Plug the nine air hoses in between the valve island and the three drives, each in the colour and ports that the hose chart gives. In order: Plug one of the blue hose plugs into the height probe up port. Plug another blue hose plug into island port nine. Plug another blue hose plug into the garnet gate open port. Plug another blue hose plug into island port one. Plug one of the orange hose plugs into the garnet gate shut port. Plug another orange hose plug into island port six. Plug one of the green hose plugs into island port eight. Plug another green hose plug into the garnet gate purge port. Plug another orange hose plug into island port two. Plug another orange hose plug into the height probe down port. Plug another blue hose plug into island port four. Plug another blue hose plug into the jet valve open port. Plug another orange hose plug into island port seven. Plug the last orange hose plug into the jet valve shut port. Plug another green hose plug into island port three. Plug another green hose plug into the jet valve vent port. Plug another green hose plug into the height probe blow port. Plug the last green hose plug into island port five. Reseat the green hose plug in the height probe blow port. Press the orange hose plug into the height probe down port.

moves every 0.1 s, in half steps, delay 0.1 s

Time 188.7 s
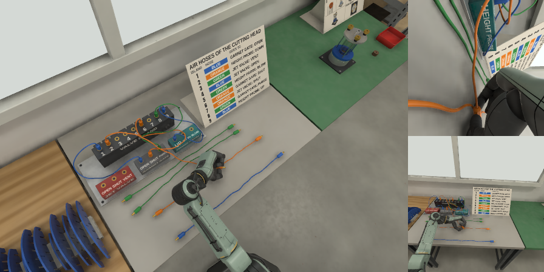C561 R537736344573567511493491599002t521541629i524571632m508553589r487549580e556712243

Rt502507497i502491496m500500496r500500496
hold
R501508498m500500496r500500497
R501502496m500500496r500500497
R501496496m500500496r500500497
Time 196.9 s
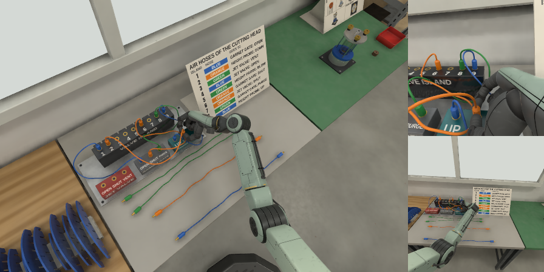C561 R496724375444578473453497588000t521541628i529568631m508553577r487551569e566691283

R498482499t501496500i496507499m500500508r500499507
R498478499i498507499m500500508r500499507
R501478498t501496501i498506500m500500506r500499505
R498480499t500499501i498502501m500500504r500499504
R497484501
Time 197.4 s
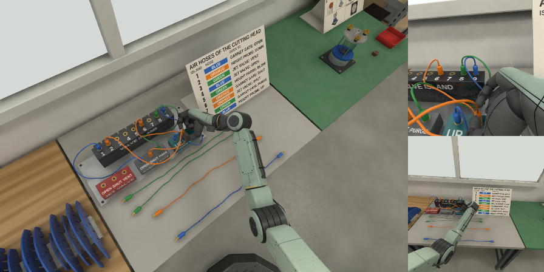C561 R495719375444578473453496588008t522537629i524576630m508552589r487548579e566691283

R499490502i500499500
R500496500
hold
hold
R500502500i500498500
R502504501t500504499i500495500
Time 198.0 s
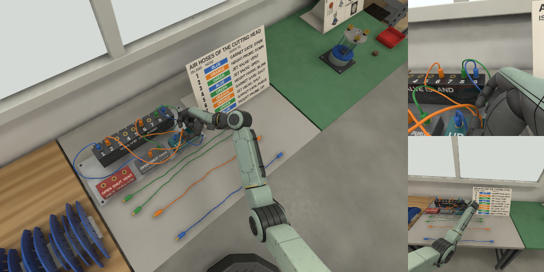C561 R495718375444578473453497588008t522537629i524576630m508552589r487548580e565691283

R502504501
Rt500503500i501495500
R500502500t500502500i501496500
R500504500t500502500
R500504500t500499500i500499500
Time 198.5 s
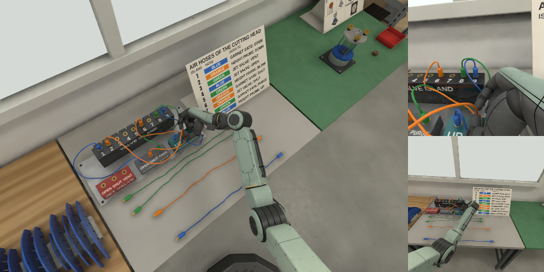C561 R495719375444578473453497588001t522541629i525569631m508552589r487548580e566691283

R500504500t501505497i501494497m500500498r500500498
R500506500t501511494i502489493m500500496r500500496
R498510499t502515492i503485491
R498516499i502486491m500500496r500500496
R497524498t502516492i503484491m500500496r500500497
